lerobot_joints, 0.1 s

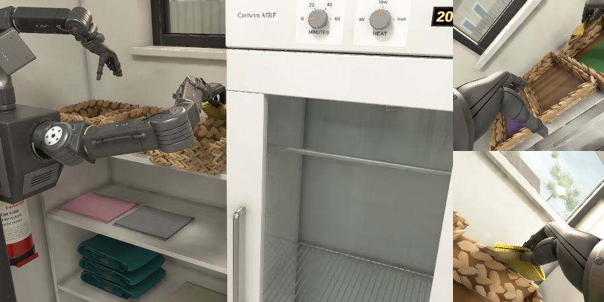R joints -42 104 54 108 50 -37 56, 599 -375 1372, 62 0 -78, 78 0 62, 0, tips 13 31 106, 20 44 106, 3 42 106, -10 38 102, -23 39 92. L joints 161 5 -113 89 -54 75 -108, 406 -66 1473, 0 0 -100, -100 0 0, 81, tips 13 10 103, 18 -89 104, 3 -90 105, -11 -90 102, -24 -88 86. Torso joints 886. Camera -674 -1108 1685, 83 46 -32, 48 -88 -1
{"right_j1.pos": -41.8, "right_j2.pos": 103.9, "right_j3.pos": 54.3, "right_j4.pos": 108.4, "right_j5.pos": 49.6, "right_j6.pos": -36.9, "right_j7.pos": 55.6, "right_grip.pos": 0, "right_thumb_x.pos": 13.1, "right_thumb_y.pos": 30.7, "right_thumb_z.pos": 105.6, "right_index_x.pos": 19.8, "right_index_y.pos": 43.9, "right_index_z.pos": 106.1, "right_middle_x.pos": 2.7, "right_middle_y.pos": 41.8, "right_middle_z.pos": 106.1, "right_ring_x.pos": -10.3, "right_ring_y.pos": 38.2, "right_ring_z.pos": 102.4, "right_little_x.pos": -22.7, "right_little_y.pos": 39.4, "right_little_z.pos": 92.0, "left_j1.pos": 161.0, "left_j2.pos": 5.4, "left_j3.pos": -112.9, "left_j4.pos": 89.3, "left_j5.pos": -54.4, "left_j6.pos": 74.5, "left_j7.pos": -108.1, "left_grip.pos": 100, "left_thumb_x.pos": 12.6, "left_thumb_y.pos": 10.3, "left_thumb_z.pos": 103.3, "left_index_x.pos": 17.7, "left_index_y.pos": -89.0, "left_index_z.pos": 104.3, "left_middle_x.pos": 3.3, "left_middle_y.pos": -89.5, "left_middle_z.pos": 105.3, "left_ring_x.pos": -10.5, "left_ring_y.pos": -90.1, "left_ring_z.pos": 102.1, "left_little_x.pos": -23.7, "left_little_y.pos": -87.9, "left_little_z.pos": 85.7, "t1.pos": 885.5}

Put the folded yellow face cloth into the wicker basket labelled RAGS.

{"right_j1.pos": -38.6, "right_j2.pos": 99.3, "right_j3.pos": 53.1, "right_j4.pos": 113.7, "right_j5.pos": 54.5, "right_j6.pos": -42.3, "right_j7.pos": 50.3, "right_grip.pos": 0, "right_thumb_x.pos": 15.1, "right_thumb_y.pos": 54.6, "right_thumb_z.pos": 95.8, "right_index_x.pos": 16.1, "right_index_y.pos": 29.9, "right_index_z.pos": 100.1, "right_middle_x.pos": 3.5, "right_middle_y.pos": 34.9, "right_middle_z.pos": 102.8, "right_ring_x.pos": -11.0, "right_ring_y.pos": 38.0, "right_ring_z.pos": 101.8, "right_little_x.pos": -22.7, "right_little_y.pos": 39.4, "right_little_z.pos": 92.0, "left_j1.pos": 161.1, "left_j2.pos": 5.4, "left_j3.pos": -112.9, "left_j4.pos": 89.4, "left_j5.pos": -54.4, "left_j6.pos": 74.5, "left_j7.pos": -108.1, "left_grip.pos": 100, "left_thumb_x.pos": 12.6, "left_thumb_y.pos": 10.3, "left_thumb_z.pos": 103.3, "left_index_x.pos": 17.7, "left_index_y.pos": -89.0, "left_index_z.pos": 104.3, "left_middle_x.pos": 3.3, "left_middle_y.pos": -89.5, "left_middle_z.pos": 105.3, "left_ring_x.pos": -10.5, "left_ring_y.pos": -90.1, "left_ring_z.pos": 102.1, "left_little_x.pos": -23.7, "left_little_y.pos": -87.9, "left_little_z.pos": 85.7, "t1.pos": 885.6}
